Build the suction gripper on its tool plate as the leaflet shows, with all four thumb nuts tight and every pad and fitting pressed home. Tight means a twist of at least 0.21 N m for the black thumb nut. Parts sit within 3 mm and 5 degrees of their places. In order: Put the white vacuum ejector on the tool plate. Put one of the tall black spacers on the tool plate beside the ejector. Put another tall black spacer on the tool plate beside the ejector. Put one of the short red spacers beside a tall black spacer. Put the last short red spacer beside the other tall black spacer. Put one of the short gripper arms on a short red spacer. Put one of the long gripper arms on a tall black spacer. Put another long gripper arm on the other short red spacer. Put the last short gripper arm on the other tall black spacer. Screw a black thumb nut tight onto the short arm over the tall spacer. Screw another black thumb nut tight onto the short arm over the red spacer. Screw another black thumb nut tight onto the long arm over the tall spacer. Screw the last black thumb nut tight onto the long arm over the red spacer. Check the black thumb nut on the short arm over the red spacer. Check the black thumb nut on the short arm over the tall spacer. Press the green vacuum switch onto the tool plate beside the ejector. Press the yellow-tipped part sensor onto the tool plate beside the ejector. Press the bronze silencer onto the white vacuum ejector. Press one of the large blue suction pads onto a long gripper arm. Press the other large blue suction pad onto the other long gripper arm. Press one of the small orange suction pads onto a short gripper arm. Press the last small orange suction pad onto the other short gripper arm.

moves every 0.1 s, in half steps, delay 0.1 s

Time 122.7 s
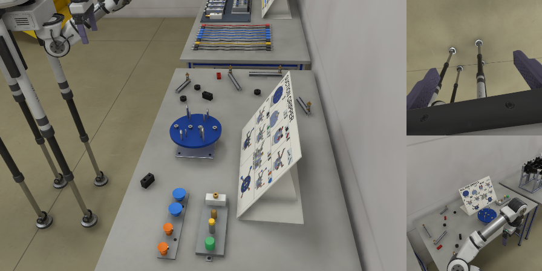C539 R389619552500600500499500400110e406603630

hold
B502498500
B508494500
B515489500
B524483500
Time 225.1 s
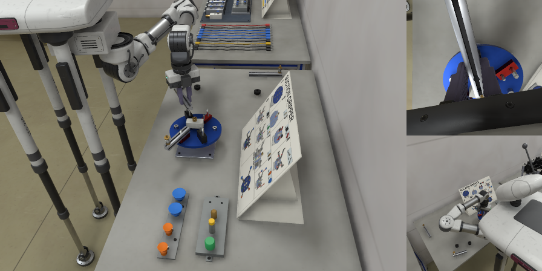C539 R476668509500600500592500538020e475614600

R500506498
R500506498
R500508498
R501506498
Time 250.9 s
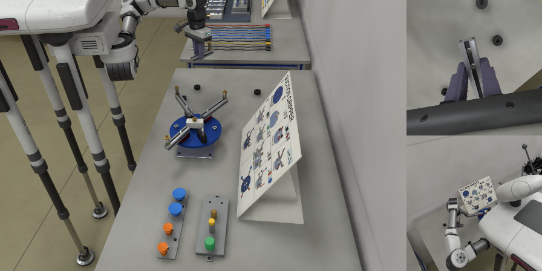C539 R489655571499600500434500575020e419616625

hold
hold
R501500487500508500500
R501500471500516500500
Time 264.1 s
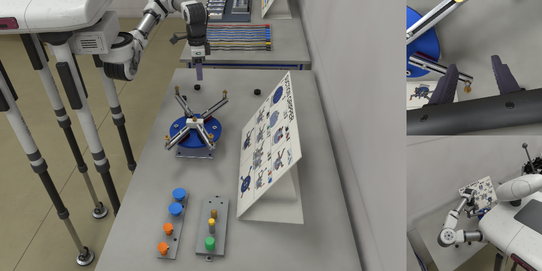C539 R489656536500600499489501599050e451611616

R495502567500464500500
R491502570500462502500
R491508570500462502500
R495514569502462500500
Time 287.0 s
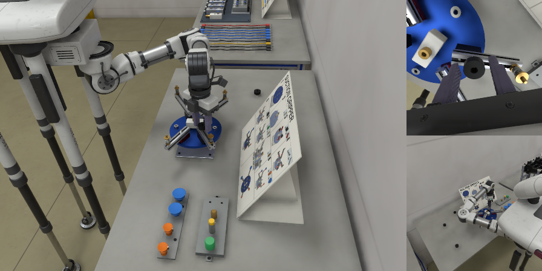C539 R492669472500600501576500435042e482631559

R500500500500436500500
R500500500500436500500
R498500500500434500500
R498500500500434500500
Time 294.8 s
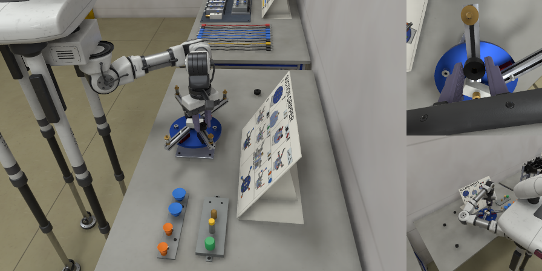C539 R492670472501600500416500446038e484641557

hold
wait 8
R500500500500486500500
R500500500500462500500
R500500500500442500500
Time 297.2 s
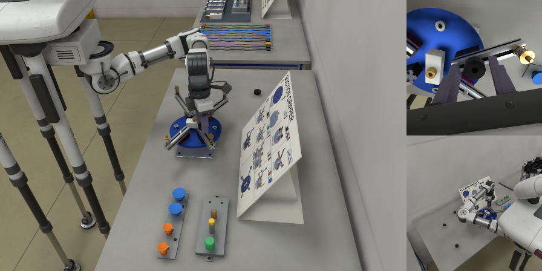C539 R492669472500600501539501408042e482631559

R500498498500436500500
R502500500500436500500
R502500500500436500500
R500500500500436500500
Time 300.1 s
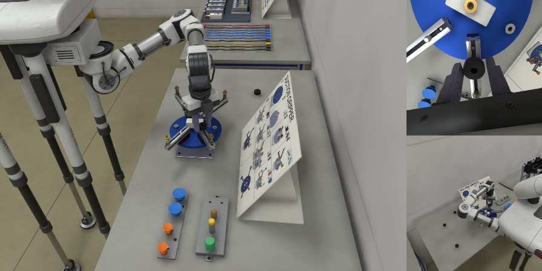C539 R492670472499600501584500554028e477615561

hold
R500500500500500500493
R500500500500500500504
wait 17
R500500500500518500500
R500500500500550500500
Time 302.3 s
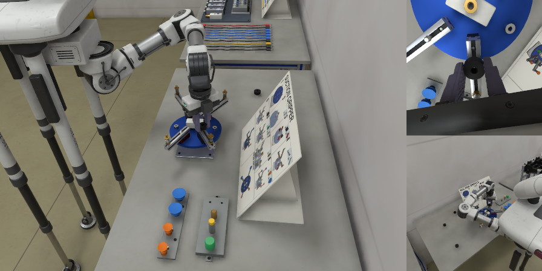C539 R492670472499600501584500554027e477615561

R500500500500574500500
R500500500500582500500
R500500500500582500500
R500500500500584500500
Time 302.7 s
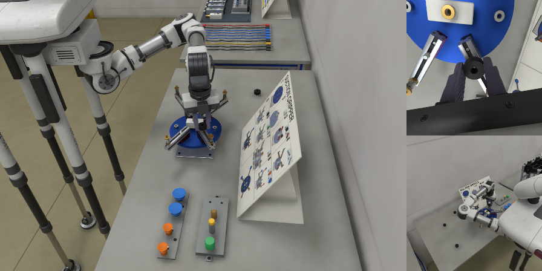C539 R492670472500600501600500505027e479621560

R500500500500584500500
R500500500500584502500
R500500500500584500500
R500500500500584500500
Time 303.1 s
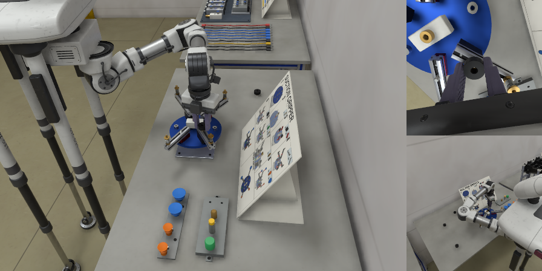C539 R492670472500600501589500454027e481624560

R500500500500582502500
R500500500500582500500
R500500500500584500500
R500500500500584500500
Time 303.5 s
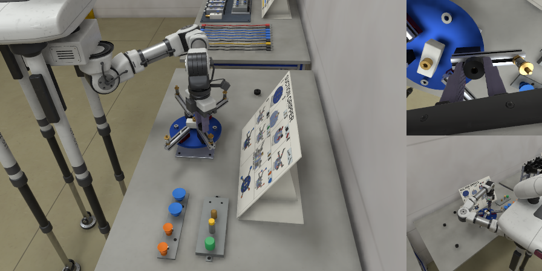C539 R492670472501600501548500412027e482629560

R500500500500584500500
R500500500500584502500
R500500500500584502500
R500500500500582500500
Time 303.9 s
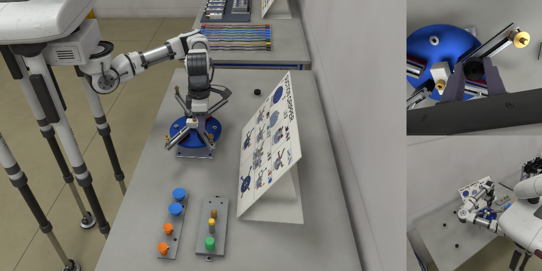C539 R492670472501600500490500401027e483634559

R500500500500582500500
R500500500500584500500
R500500500500584500500
R500500500500566500500
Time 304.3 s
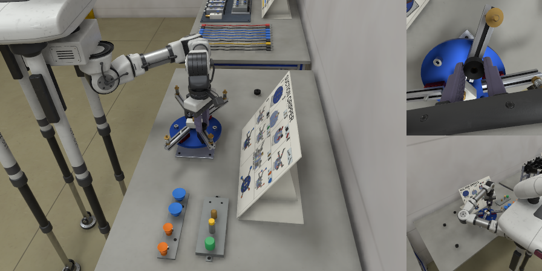C539 R492670472501600500436500423027e483637558

R500500500500534500500
hold
hold
R500500500500500500515
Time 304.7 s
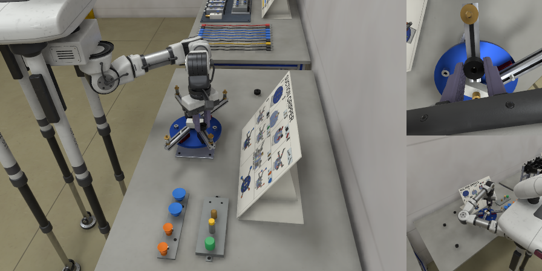C539 R492670472501600500416500446027e484639558

hold
hold
hold
hold
hold
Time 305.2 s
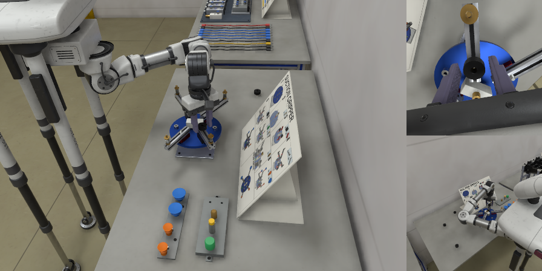C539 R492670472501600500416500446042e484639558

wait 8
R500500500500486500500
R500500500500462500500
R500500500500442500500
R500500500500436500500
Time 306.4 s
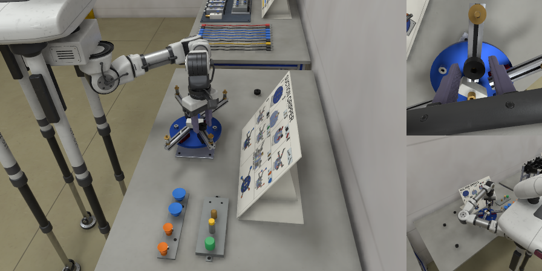C539 R492670472501600500426500432042e484638558

R500500500500436500500
R500500500500436500500
R500500500500434500500
R500500502500434500500
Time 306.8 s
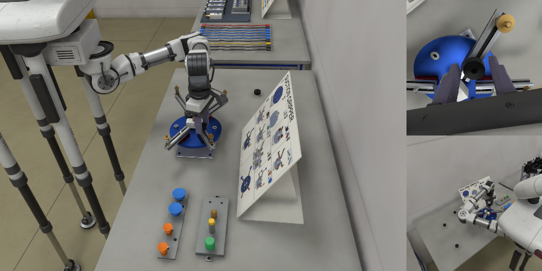C539 R492670472501600500465501406042e483635559

R500500500500436500500
R500500500500436500500
R500500500500436500500
R500500500500436500500
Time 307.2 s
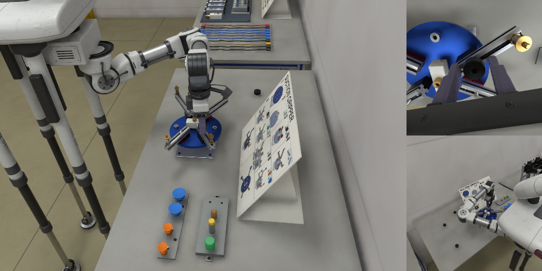C539 R492670472501600501516501401042e482630559

R500500500500436500500
R500500500500434500500
R500500502500434500500
R500500500500436500500
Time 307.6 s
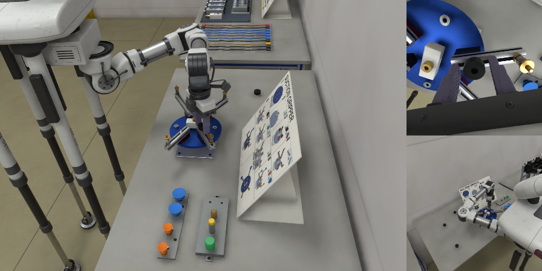C539 R492670472500600501554501416042e481628560

R500500500500436500500
R500498500500436500500
R500500500500436500500
R500500500500436500500
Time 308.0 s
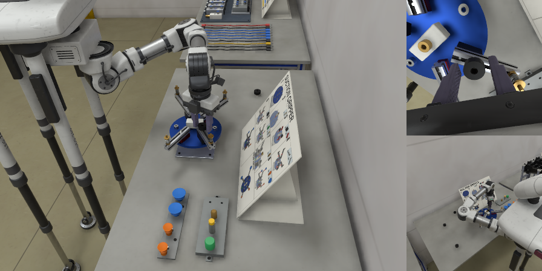C539 R492670472500600501586501449042e480623560

R500500498500436500500
R500500498500436498500
R498500500500436498500
R498500500500434500500
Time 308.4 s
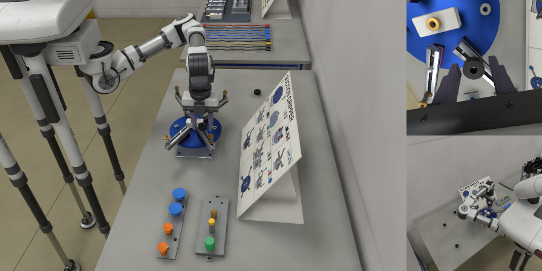C539 R492670472500600501600500493042e479619560

R500500500500434500500
R500500500500436500500
R500500502500436500500
R500500500500450500500
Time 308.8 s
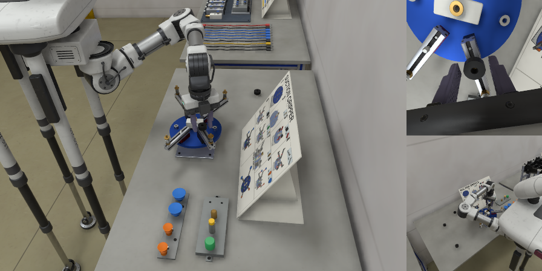C539 R492670472499600501590500544042e477613560

R500498500500474500500
hold
R500500500
hold
hold
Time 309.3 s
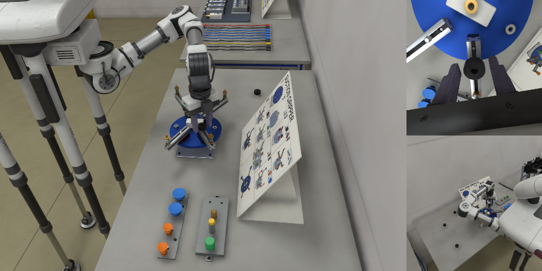C539 R492670472499600501584500554042e476612560

hold
hold
R500500500500500500493
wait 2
R500500500500500500504
R500500500500500500504
R500500500500500500504
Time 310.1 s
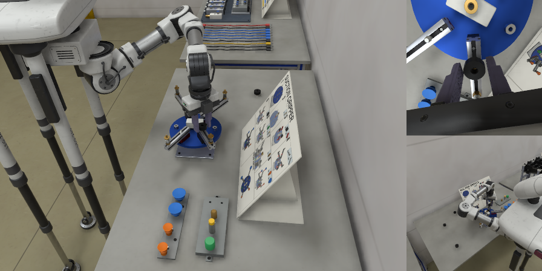C539 R492670472499600501584500554035e476612560

hold
hold
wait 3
R500500500500500500493
hold
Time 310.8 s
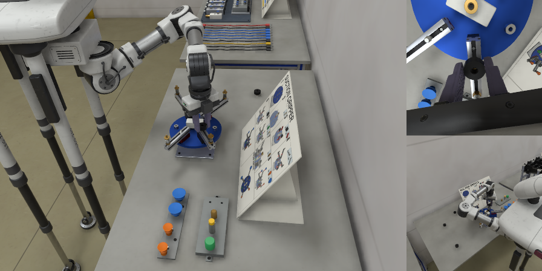C539 R492670472499600501584500554029e476612560

hold
hold
R500500498500500500493
R500500498500500500504
hold
R500500500
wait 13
R500500500500518500500
R500500500500550500500
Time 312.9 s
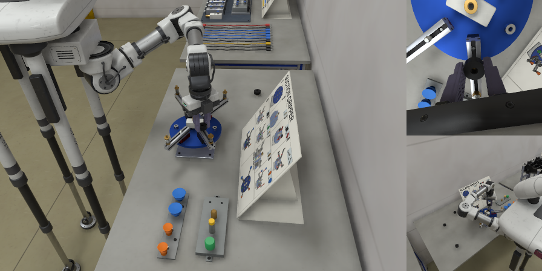C539 R492670472499600501584500554027e476612560

R500500500500574500500
R500500500498582500500
R500500500498584500500
R500500500500584500500
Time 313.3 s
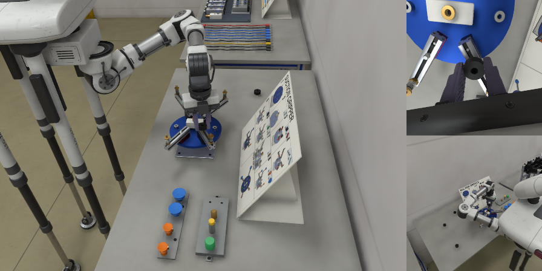C539 R492670472500600501600500505027e478618561

R500500500500584500500
R500500500500582500500
R500500500500582500500
R500500500500584500500
